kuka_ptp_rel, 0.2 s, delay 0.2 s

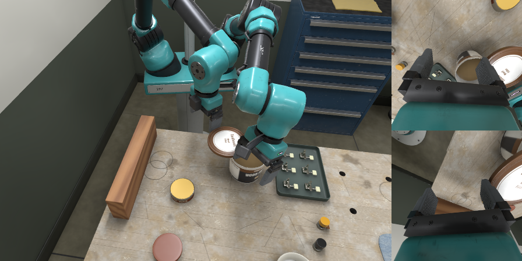R joints -30 42 89 -20 61 102, 629 7 128, -1 0 -100, 87 49 -1, 92. L joints -14 58 47 -9 69 134, 832 112 134, 16 -23 -96, -87 -49 -2, 92. Camera 1227 -76 694, -69 6 -72, 8 100 1

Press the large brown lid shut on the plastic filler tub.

R: PTP_REL {A1 -0.54, A2 2.37, A3 -3.50, A4 0.60, A5 1.42, A6 -1.62}
R: GRIP(94.0)
L: PTP_REL {A1 1.62, A2 0.65, A3 -1.94, A4 0.06, A5 1.06, A6 -0.01}
L: GRIP(94.0)
